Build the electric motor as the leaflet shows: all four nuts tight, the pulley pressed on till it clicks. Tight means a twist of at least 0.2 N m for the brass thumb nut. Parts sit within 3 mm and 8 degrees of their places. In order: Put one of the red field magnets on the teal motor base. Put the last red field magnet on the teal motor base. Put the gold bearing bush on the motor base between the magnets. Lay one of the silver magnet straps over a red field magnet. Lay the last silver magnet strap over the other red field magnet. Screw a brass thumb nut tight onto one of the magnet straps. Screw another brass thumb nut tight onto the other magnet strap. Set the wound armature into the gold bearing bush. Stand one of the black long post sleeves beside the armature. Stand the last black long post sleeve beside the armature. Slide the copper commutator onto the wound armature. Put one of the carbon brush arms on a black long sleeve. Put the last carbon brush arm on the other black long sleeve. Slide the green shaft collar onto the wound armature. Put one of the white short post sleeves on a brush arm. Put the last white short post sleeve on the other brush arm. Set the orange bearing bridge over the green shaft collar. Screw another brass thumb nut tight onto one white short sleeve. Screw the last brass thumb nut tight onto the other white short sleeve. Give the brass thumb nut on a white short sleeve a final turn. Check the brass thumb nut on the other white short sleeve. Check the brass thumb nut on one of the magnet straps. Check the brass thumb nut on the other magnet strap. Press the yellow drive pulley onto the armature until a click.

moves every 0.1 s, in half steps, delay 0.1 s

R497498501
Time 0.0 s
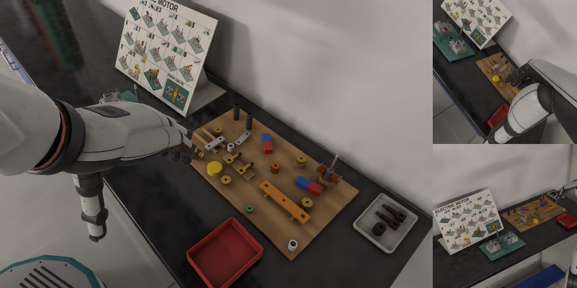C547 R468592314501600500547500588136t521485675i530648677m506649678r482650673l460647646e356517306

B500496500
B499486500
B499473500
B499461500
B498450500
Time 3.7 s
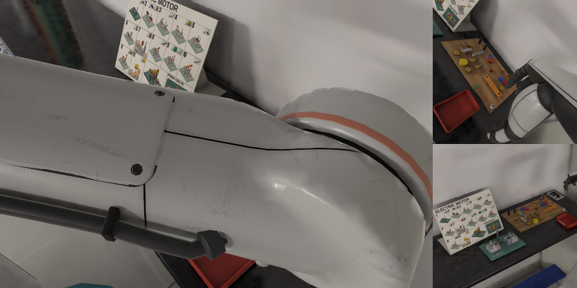C547 R522597306500600500540500592070t522504676i522628678m509562605r486557594l470555585e411519281

R516530628502482497500t500505500i500495500l500500499
R517530627502480497500t500516500i501485500m500500497r500501497l500501497
R517530627503480499500t500502500i500498500m500499500r499500500l500500499
R517530627503480499500t500501500i500497500m500500501
R518528625504480498500t499497500i499505500r500500502l501499502
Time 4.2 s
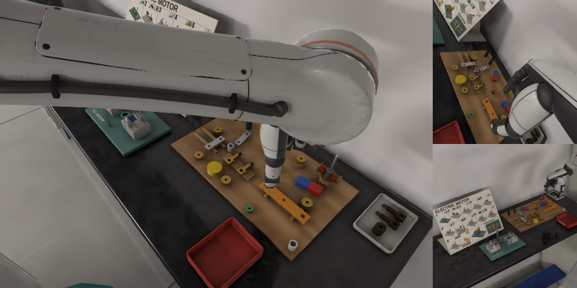C547 R527606340499600500523501597048t522519677i522613678m509561604r486557593l470556583e422526291

R516530624505482496500t500499500
R516532624504482498500
R516538624504484498500
R518546618504486498500
R514556601504488498500
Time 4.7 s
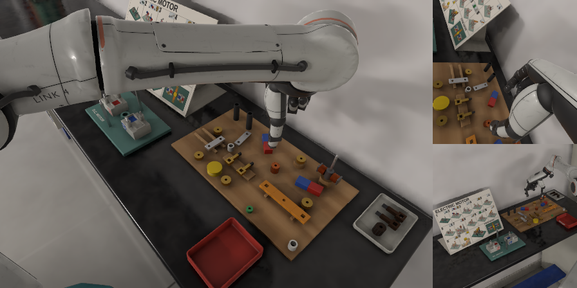C547 R532616375499600500506500600052t521516677i521617678m509562606r486557594l470555585e436542306

R509568579504490498500
R507566549504494498500
R503554521
R502534504
hold
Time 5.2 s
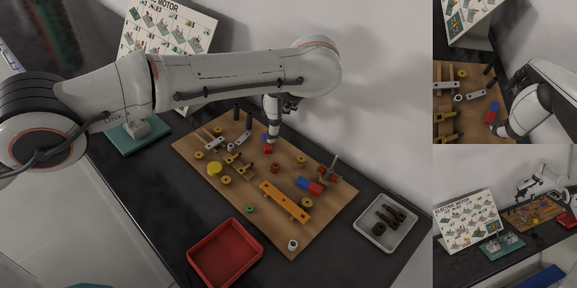C547 R534632390499600501500499600052t521516677i521617678m509562606r486557594l470555585e444560316

hold
hold
hold
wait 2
R497496498
hold
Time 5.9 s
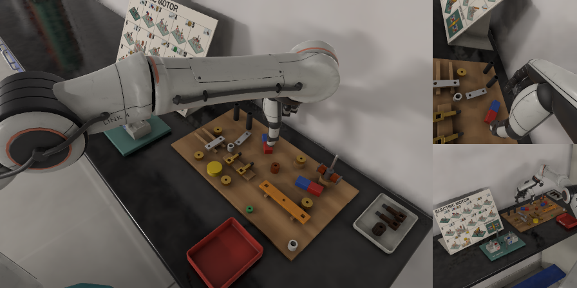C547 R534633390500600502500498600052t522516677i521617678m509562606r486557594l470555585e444560316

R496494500
R496496500
hold
R498500499t500501500
R500510496t500505500i500495500m500500499r500500499l500501499
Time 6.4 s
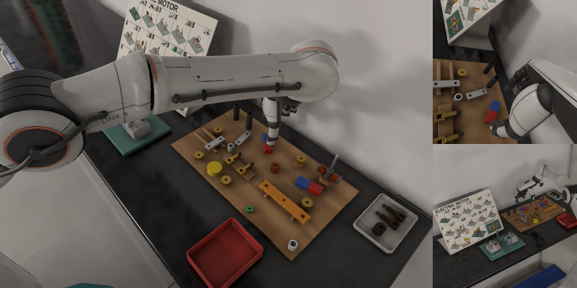C547 R534633390500600502500498600052t522516677i521617678m509562606r486557594l470555585e444559315

R502526494t500502500i500498500
R503540495t500505500i500495500
R502548497501500498500t500499500i500501500
R498540499m500500501
R497526498
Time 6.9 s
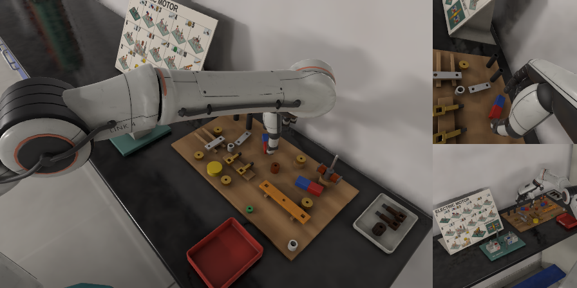C547 R535642389500600502500498600047t522520677i521613678m509562605r486557593l470556584e445562315

R498508499
hold
hold
R496498500
hold
Rt499503500i500497500
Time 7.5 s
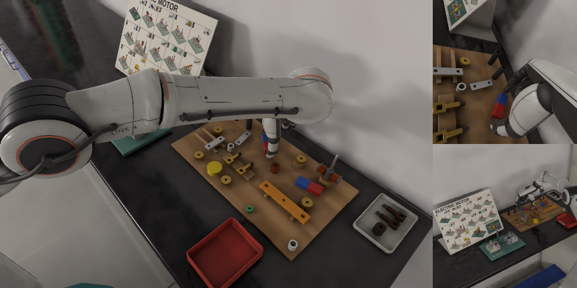C547 R535645389501600502500498600049t522518677i521614678m509562606r486557593l470556584e446562316

Rt499505500i500495500
Rt500505500i500495500
Rt500505500i500495500
Rt500504500i500495500
Rt500504500i500495500
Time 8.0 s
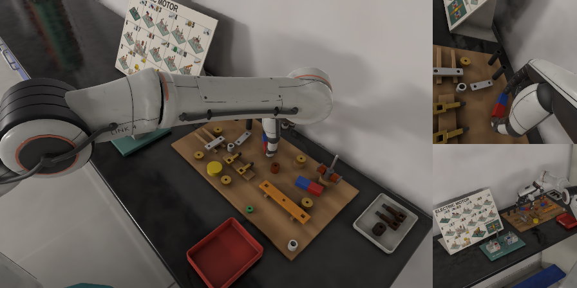C547 R535645389501600502500498600040t521524677i521608678m509562606r486557593l470556584e446562316

Rt500499500i500495500
Rt501511499i501490499m500500498r500500499l500500499
Rt502523496i503479496m500499495r500500496l500500496
Rt503534492i504470492l501501496
R498494499t502532493m500500495r500500496l501501496
R498476499t502533492i503468492m500500495r500500496l501501497
R493452500500498500500r500500496l501501497
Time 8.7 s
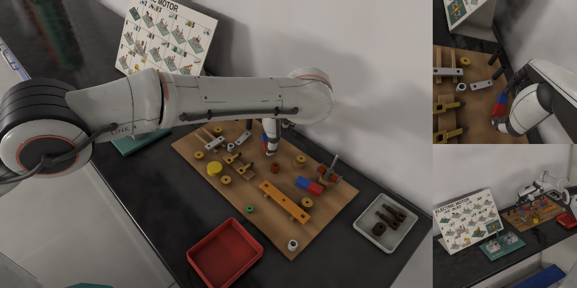C547 R535644389501600502500498600036t521526677i522605678m509562600r486557589l470557580e446562316

R474430507500496500500m500500496r500501496l500501497
R449422517500492500500m500500496r500501496l500501497
R420428530498486499500
R395440538498484499500m500500496r499501496l500501497
R383456542499482502500
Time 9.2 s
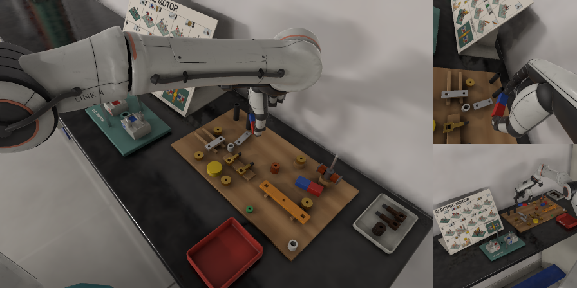C547 R522627394501600503492498600036t521527677i521605678m509561593r486558583l470558575e439550316

R379464542499480502500m500501497r499501497l500501498
R375470544499476502500
R375472544499476502500m500502498r500502499l500500499
R377474545500476504500
R379474544500476504500
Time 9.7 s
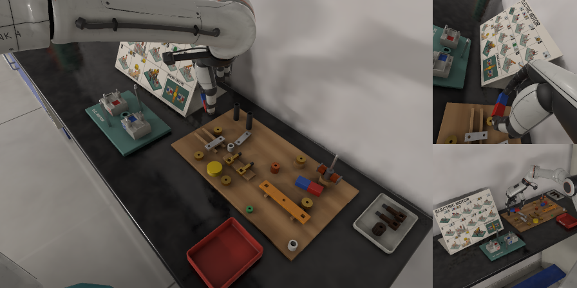C547 R490619405502600502473498596036t521527677i521605678m509563589r486560580l469559572e421532317

R375476544501474503500
R375474544499474502500
R378474543499476502500
R377476545501476503500
R377476545501478503500
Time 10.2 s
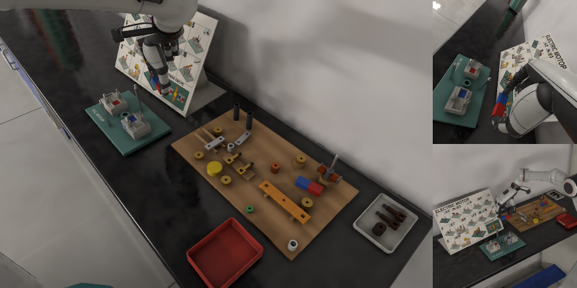C547 R457613418501600502452499588037t521527677i521605678m509564589r486560580l469559572e407525319

R378478543501480503500
R376486542501480503500
R381498543501482503500
R399522536501488503500
R428544523501492503500
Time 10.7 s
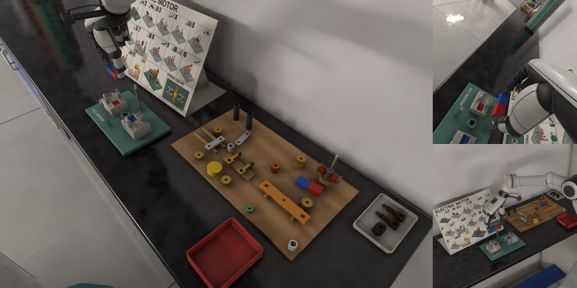C547 R425610429500600502437499578037t521527677i521605678m509564589r486560580l469559572e395521321

R461550513501494503500
R488544504
R498524499
R502506497
hold
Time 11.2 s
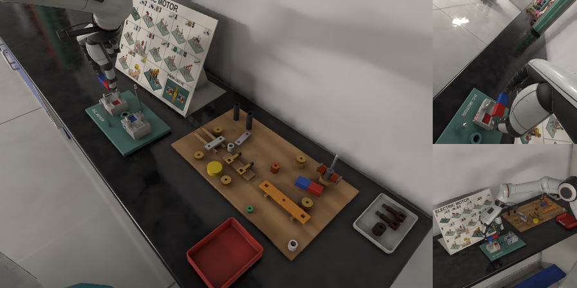C547 R417621432499600502434498576037t521527677i521605678m509564589r486560580l469559572e394523325

hold
hold
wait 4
R502516497
R502532497501502498500
R502540497499502497500
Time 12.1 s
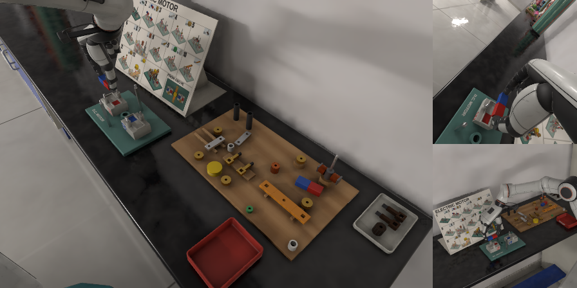C547 R418622432499600502435498576037t521527677i521605678m509564589r486560580l469559572e395523325

R499532497
R499518497
hold
hold
R501496498500502500500
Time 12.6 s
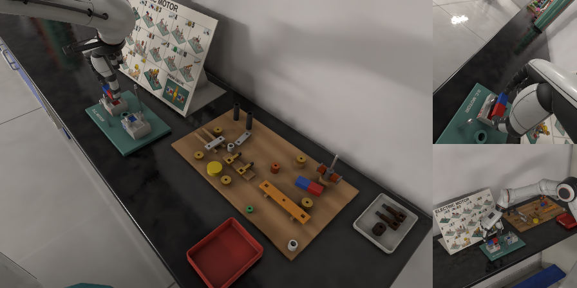C547 R418629432500600501435499576037t521527677i521605678m509564589r486560580l469559572e395524327

hold
R499498497
hold
R499500497
R499502497
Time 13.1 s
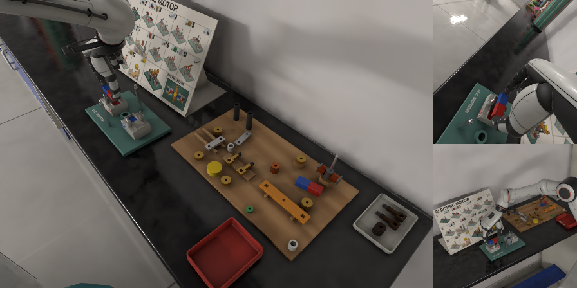C547 R418629432500600501436499577037t521527677i521605678m509564589r486560580l469559572e395524327

R499506497
R499508497
R499508497
R499508497
R501508498
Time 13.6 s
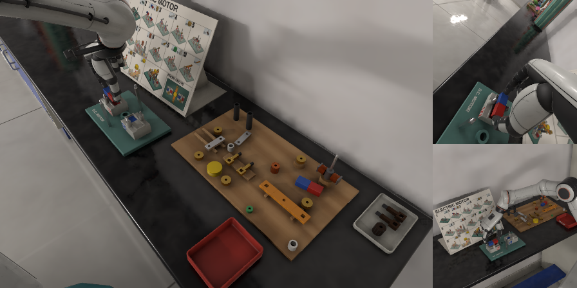C547 R418632432500600501436499577037t521527677i521605678m509564589r486560580l469559572e396524327

R501508498
R499508497
R499508497
R499508497
R501508498
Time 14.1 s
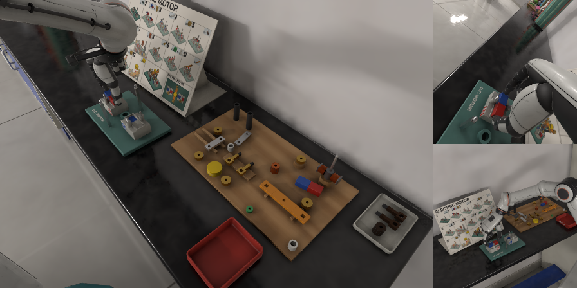C547 R418635432500600501436499577037t521527677i521605678m509564589r486560580l469559572e396525328

hold
R499500497
hold
R499500497500498500500
hold
hold
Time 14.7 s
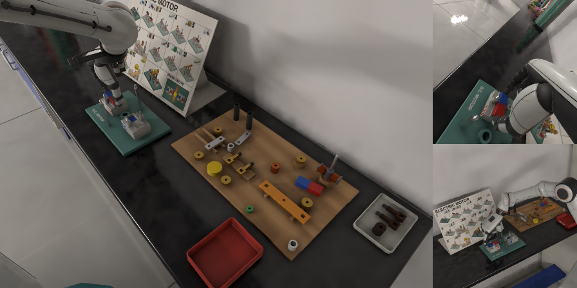C547 R418636432500600502435499576037t521527677i521605678m509564589r486560580l469559572e397526329

R499496497500500500500
hold
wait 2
R501498498t502528494i504473493
R501502498t501512498i502488498
Rt500499500i499500500
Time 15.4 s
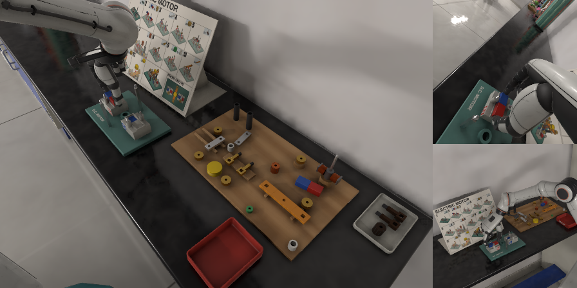C547 R418636432500600502435499576037t521527677i521605678m509564589r486560580l469559572e397526329

R499500497500502500500t500499500i499501500
Rt500499500i499502500
R499496497t500498500i500502500
R499476497t500496500i500504500m500500501r500500501l500500501
R502454497t501491500i501510500m500499507r500497504l500499502
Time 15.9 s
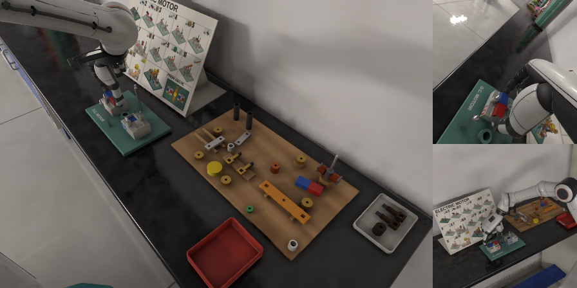C547 R418636432500600502436499577041t521524677i521608678m509564589r486560580l469559572e397526329

R514432490501510498500t500493500i500508500m500497510r500497509l501497507
R533424478498522499500i500505500m500498511r500499506l501498504
R562434461500532500500t500499500m500500508r500499504l501498507
R591454446500542500500m500501506r500500503l501499506
R605474436500550500500l501499506
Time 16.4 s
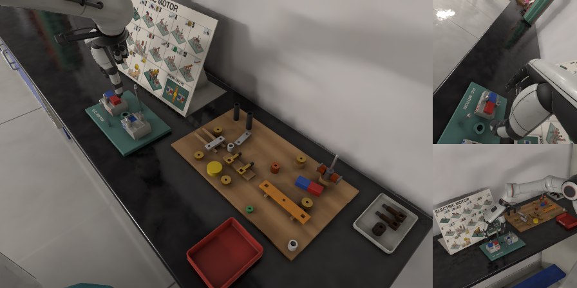C547 R425620427501600502448499585052t521516677i521617678m509561601r486558587l469556578e394520320

R603486438500554500500m500500502r500500503l501500503
R600496440498556499500m500500501r500500503
R596498442498556499500r500500503
R592500445499556497500
R588500447499558497500
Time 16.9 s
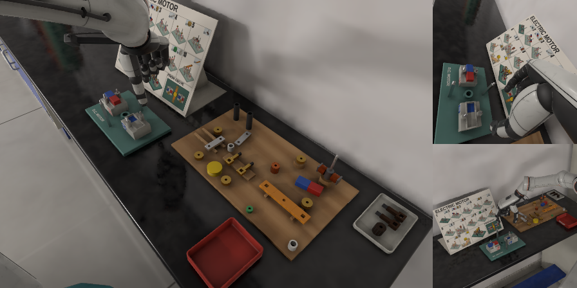C547 R453616412500600502496498600052t521516677i521617678m509562605r486557592l470556584e393515308

R585500448498558496500r500500501
R582500450498556496500
R579500453498554496500
R576500456498552496500
R573500456498552496500
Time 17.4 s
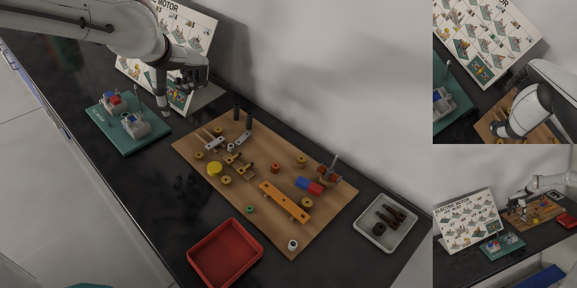C547 R476616398500600501548499588052t521516677i521617678m509562605r486557594l470556584e392514303

R573500456498552496500
R569500459498548496500
R572500458498548496500
R575500457498550496500
R577500454498554496500
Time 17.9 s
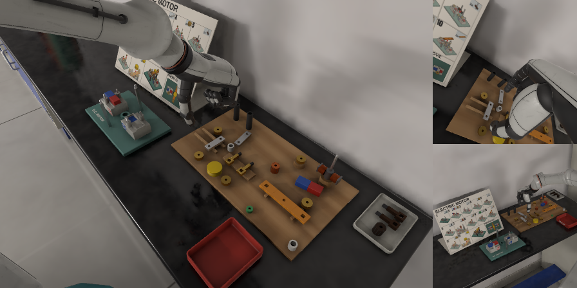C547 R496617387500600501582499557052t521516677i521617678m509562605r486557594l470556584e395515304

R580500452498556496500
R583500451498554496500
R590500448498556496500
R594500446496558495500
R599502442495558497500
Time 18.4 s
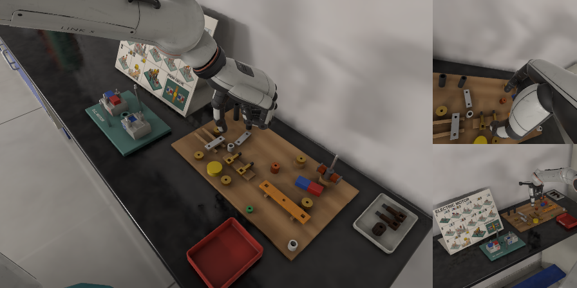C547 R518617374500600502600499509052t521516677i521617678m509562605r486557594l470556584e405520308

R602504439497556498500
R606512437497554498500
R603524438498550496500
R588544447498542496500
R568560460497534498500
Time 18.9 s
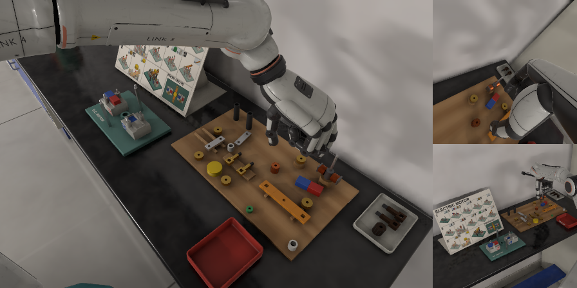C547 R546620358501600500591499458052t521516677i521617678m509562605r486557594l470556584e425535316

R539560475497520498500
R514548492
R500524500
R497508501499500497500
hold
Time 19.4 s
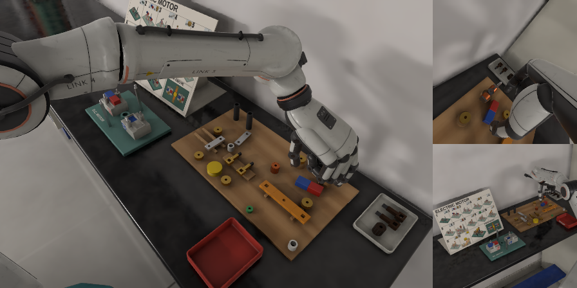C547 R556632352501600499583499444052t521516677i521617678m509562605r486557594l470556584e435548319

hold
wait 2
R496498500
R493496500
hold
hold
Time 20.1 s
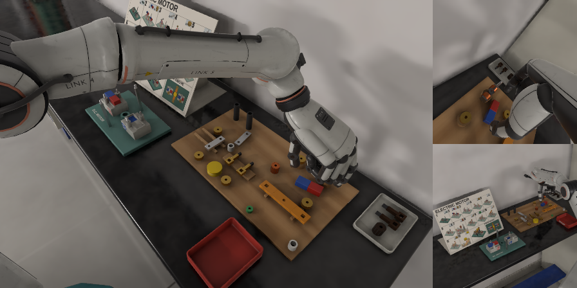C547 R556633352502600499583498444052t521516677i521617678m509562605r486557594l470556584e435547319

R498498499
hold
R498506499t500503500i501497500
R496518500t500508500i501492500m500500498r500500498l500500498
R496534500500502500500t500503500i500497500m500499500r499500500l500499500
R496546500t500499500i500501500m500500501l500500501
R497546501500502500500t500497500r500500501
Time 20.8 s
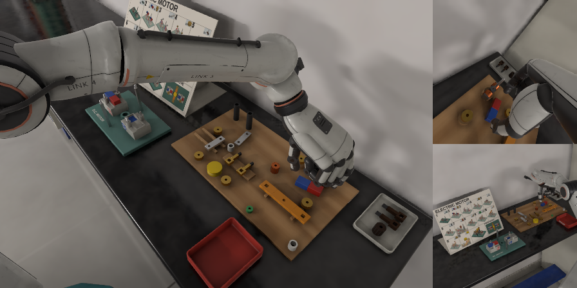C547 R556637352502600499583498444044t521521677i522611678m509562604r486557593l470556583e435549320

R497534501
R496518500
R497506498
hold
hold
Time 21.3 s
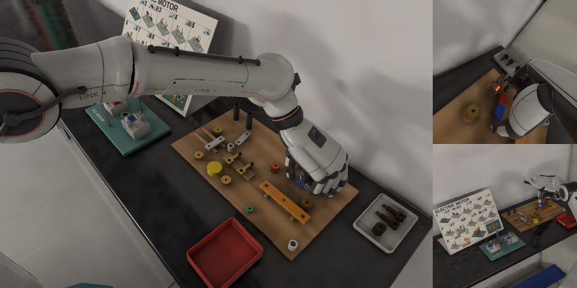C547 R556645352501600499582498443049t521518677i521614678m509562606r486557594l469556585e437551321

hold
Rt500506500i500495500
hold
Rt500506500i500495500
Rt500504500i500495500
Rt500499500i500495500
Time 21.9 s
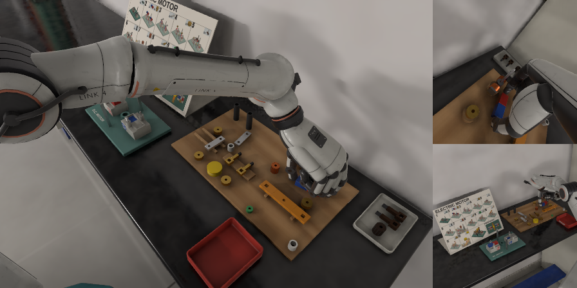C547 R556645352501600499582498443041t521523677i522609678m509562606r486557594l469556585e437551321

Ri500495500
Rt500506499i500495499m500500499l501500499
Rt501519497i502484497m500500496r500500497l501500497
Rt502530494i503474494m500499495r500500496l501500496
R497494501t502532493i503471493m500500495r500500496
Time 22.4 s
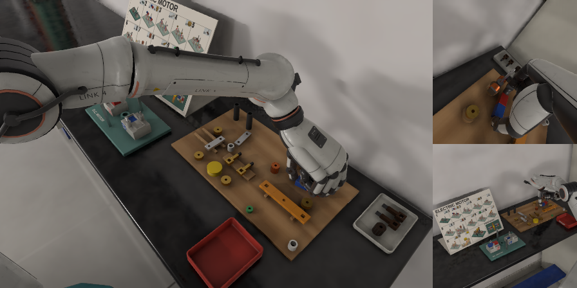C547 R556645352501600499582498443037t521525676i522605678m509562603r486557592l470556583e437551321

R494476501t502532493i503469492m500500495r500500496l501501496
R488454504m500500496r500500496
R464434515500502500500m500500496r500500496l501501497
R435430528500504500500m500500496r500501496l500501497
R410440540500504500500
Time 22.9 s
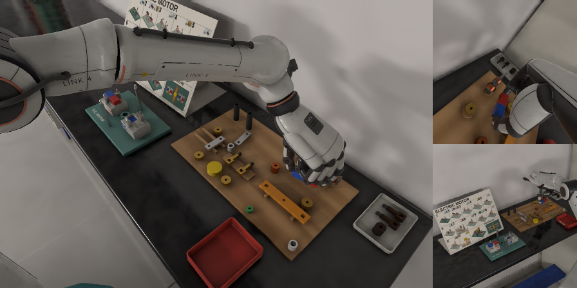C547 R551635355502600499582498442036t521526676i521605678m509562596r486557586l470557578e434547320

R395454547499506502500m500500496r500501496l500501497
R383466554499508502500m500500496r499501496l500501497
R381474553499508502500
R380480551498508503500m500502497r499502498l500501498
R379482553498508503500
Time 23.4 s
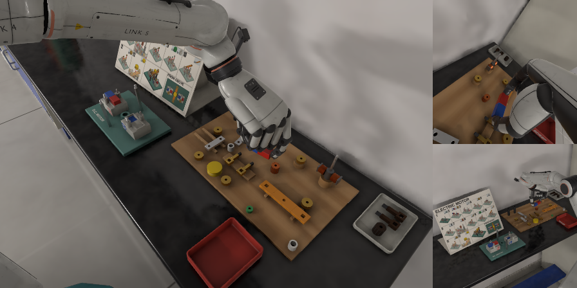C547 R522625368503600499578497437036t521526676i521605678m509562590r486558581l469559573e417532322

R380482554501508503500
R380482554501508503500r500502499
R382482551500508504500
R380484554500508504500
R380484554498508503500
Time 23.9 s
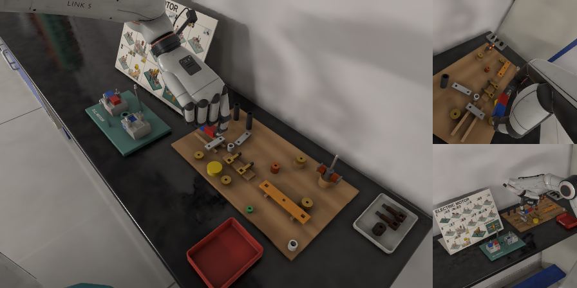C547 R490621382503600499573497432037t521526676i521605678m509564589r486561580l469559572e402525324

R381484553498508503500
R381484553500508504500
R380486554500508504500
R384496552501506503500
R387510551501504503500
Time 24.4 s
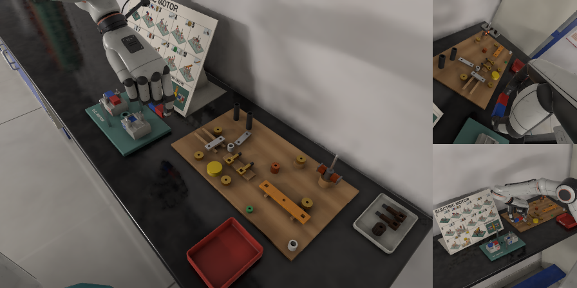C547 R458617397503600498568497426037t521526676i521605678m509564589r486561580l469559572e391523328

R408530541500504504500
R431548530
R465554514501502503500
R486544503
R498524499
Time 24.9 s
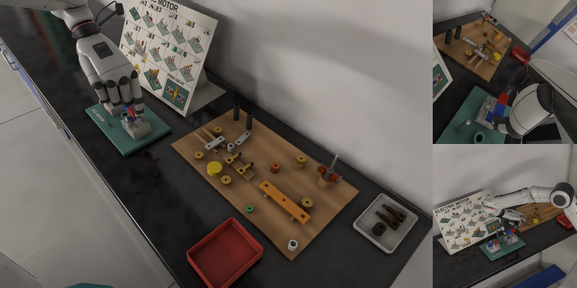C547 R440628405502600497565497424037t521526676i521605678m509564589r486561580l469559572e385527335

hold
hold
hold
hold
R500498496
R503498495
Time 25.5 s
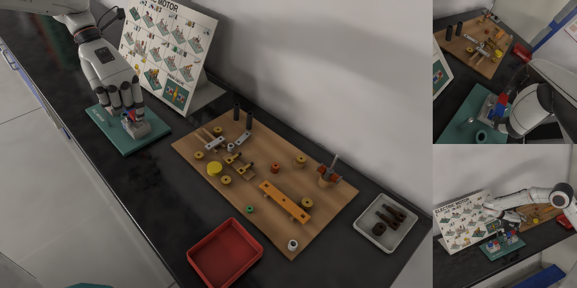C547 R439630406501600498566498425037t521526676i521605678m509564589r486561580l469559572e386528336

hold
hold
hold
R499498497502500501500
R499502497504500500500
R499504497
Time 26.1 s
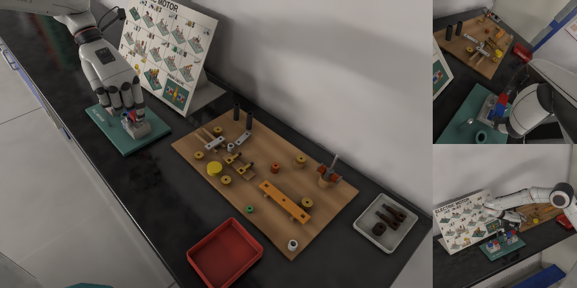C547 R440630405501600499566499425037t521526676i521605678m509564589r486561580l469559572e386527336

R499506497
R501508498
R501510498
R499508497
R499508497
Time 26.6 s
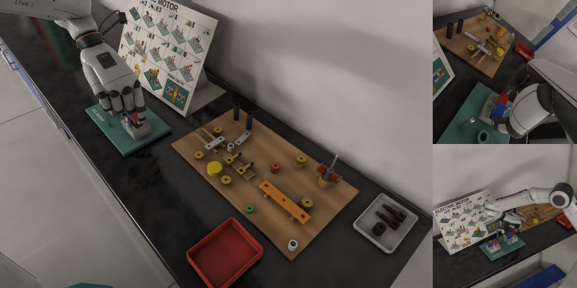C547 R440633405501600500566499424037t521526676i521605678m509564589r486561580l469559572e386527336

R499508497
R499508497
R499508497
R499508497
R502506497
